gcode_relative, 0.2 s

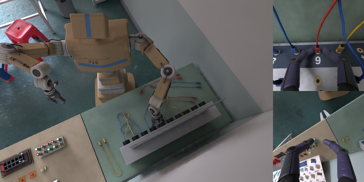R 370 -298 1083, 20 -5 -98, 26 97 0, 25, tips 0 -21 146, 0 21 146. L 572 369 851, 47 16 -87, -34 94 -1, 22, tips 0 19 146, 0 -19 146. Base. Camera 730 169 2144, -34 4 -94, 11 99 1

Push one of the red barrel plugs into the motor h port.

T1 G91 G1 X0.0 Y0.0 Z0.0 A0.0 B0.0 C0.0 S25.4
T2 G91 G1 X-6.1 Y-2.1 Z8.5 A0.0 B0.0 C0.0 S24.3
T2 M100 (thumb) 0.0 1.2 0.4
